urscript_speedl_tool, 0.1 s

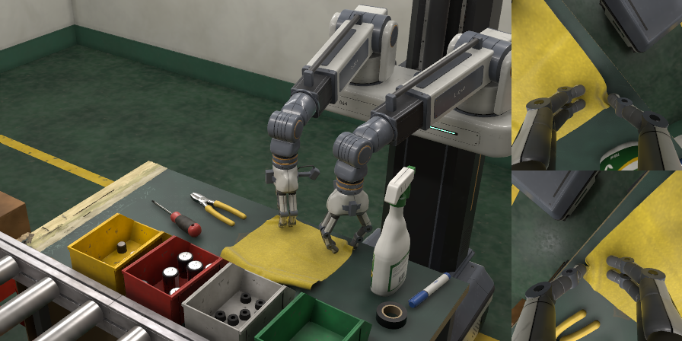R 65 974 1449, 0 100 -2, 17 -2 -99, 28, tips 0 -24 145, 12 22 146, -12 22 146. L 200 974 1337, -2 100 -2, 99 2 17, 31, tips 0 24 145, 12 -24 146, -12 -24 146. Camera 990, 0 50 86, 100 0 0

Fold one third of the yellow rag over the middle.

speedl(in_tool([0.000, -0.001, -0.004, 0.00, 0.00, 0.00]), a=5) # right
rq_move(223) # right
set_thumb([0.000, 0.000, 0.000]) # right
set_index([0.000, -0.013, -0.003]) # right
set_middle([0.000, 0.000, 0.000]) # right
speedl(in_tool([-0.001, 0.000, -0.004, 0.00, 0.00, 0.00]), a=5) # left
rq_move(204) # left
set_thumb([0.000, -0.025, 0.001]) # left
set_index([0.000, 0.017, -0.001]) # left
set_middle([0.000, 0.026, 0.000]) # left
